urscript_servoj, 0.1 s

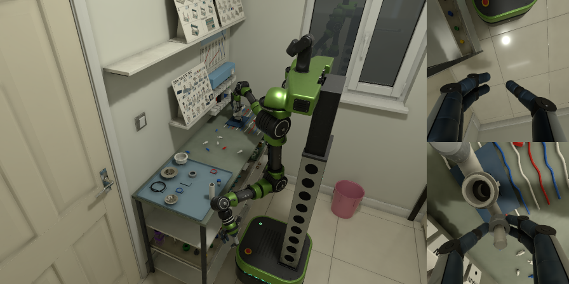R joints 38 32 82 9 -74 168, 588 -592 926, 0 0 -100, -91 42 0, 26, tips 0 -21 144, 12 21 146, -12 22 146. L joints 58 -17 114 -40 -103 -86, 160 477 765, 0 0 -100, -94 35 0, 26, tips 0 22 146, 12 -21 146, -12 -21 146. Torso joints 607. Base. Camera -169 1314 1980, 37 -74 -56, -89 -45 0
servoj([0.6569, 0.5542, 1.4238, 0.1516, -1.2968, 2.9262]) # right
rq_move(203) # right
set_thumb([0.000, -0.021, 0.144]) # right
set_index([0.012, 0.021, 0.146]) # right
set_middle([-0.012, 0.022, 0.146]) # right
servoj([1.0108, -0.2888, 1.9958, -0.7065, -1.8046, -1.5017]) # left
rq_move(202) # left
set_thumb([0.000, 0.022, 0.146]) # left
set_index([0.012, -0.021, 0.146]) # left
set_middle([-0.012, -0.021, 0.146]) # left
set_torso([0.607])
set_base([0.000, 0.000, 0.0000])

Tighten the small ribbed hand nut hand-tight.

servoj([0.6575, 0.5570, 1.4212, 0.1576, -1.2996, 2.9179]) # right
rq_move(233) # right
set_thumb([0.000, -0.007, 0.139]) # right
set_index([0.012, 0.009, 0.142]) # right
set_middle([-0.012, 0.009, 0.142]) # right
set_base([0.000, 0.000, 0.0004])
